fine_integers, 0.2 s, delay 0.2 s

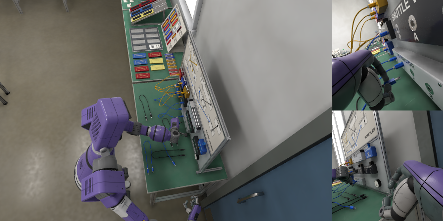R 475 -264 120, -10 86 -50, 80 37 47, 12, tips 18 28 106, 18 66 108, 6 43 74, -10 40 66. L 537 313 54, 30 39 -87, -2 -91 -41, 1, tips 17 -34 106, 19 -55 108, 7 -45 63, -10 -43 56. Base. Camera 167 -446 1576, 17 50 -85, 98 -19 8
47510,-26437,11994,-9980,-21185,-11433,1180,1760,2797,10615,1769,6624,10781,648,4330,7380,-997,3992,6612,53682,31260,5371,-26893,1227,-4116,110,1748,-3430,10633,1874,-5532,10846,669,-4549,6294,-990,-4296,5562,0,0,0

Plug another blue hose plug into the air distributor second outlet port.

47503,-26437,11958,-9974,-21176,-11440,1196,1756,2794,10607,1770,6625,10777,648,4322,7318,-998,3982,6555,55270,31640,4985,-26874,756,-4009,6,1864,-4431,10174,2075,-4640,10240,670,-4552,6288,-992,-4299,5555,-4,-3,2
